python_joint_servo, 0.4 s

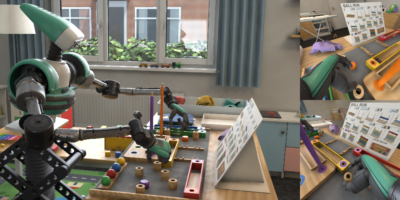R joints 52 55 -46 90 93 -52 6, 567 -201 54, -18 50 -85, 94 34 0, 29, tips 15 16 124, 15 77 125, 7 44 74, -10 41 66, -21 39 60. L joints 54 52 -40 77 95 -57 -2, 605 252 65, -14 -51 -85, -96 26 0, 45, tips 15 -17 124, 24 -77 126, 6 -77 125, -10 -40 66, -21 -39 60. Torso joints 191. Base. Camera 731 -1541 549, -14 97 -19, 99 15 1
right.servo_j([0.906, 0.961, -0.797, 1.571, 1.618, -0.900, 0.098])
right.gripper.move(0.029)
right.move_thumb(0.015, 0.016, 0.124)
right.move_index(0.015, 0.077, 0.125)
right.move_middle(0.007, 0.044, 0.074)
right.move_ring(-0.010, 0.041, 0.066)
right.move_little(-0.021, 0.039, 0.060)
left.servo_j([0.934, 0.908, -0.692, 1.337, 1.667, -0.998, -0.037])
left.gripper.move(0.045)
left.move_thumb(0.015, -0.017, 0.124)
left.move_index(0.024, -0.077, 0.126)
left.move_middle(0.006, -0.077, 0.125)
left.move_ring(-0.010, -0.040, 0.066)
left.move_little(-0.021, -0.039, 0.060)
torso.move(0.191)
base.move(0.000, 0.000, 0.000)

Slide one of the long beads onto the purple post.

right.servo_j([0.876, 0.940, -0.801, 1.536, 1.619, -0.873, 0.055])
right.move_ring(-0.010, 0.041, 0.065)
left.servo_j([0.904, 0.893, -0.692, 1.315, 1.668, -0.972, -0.070])
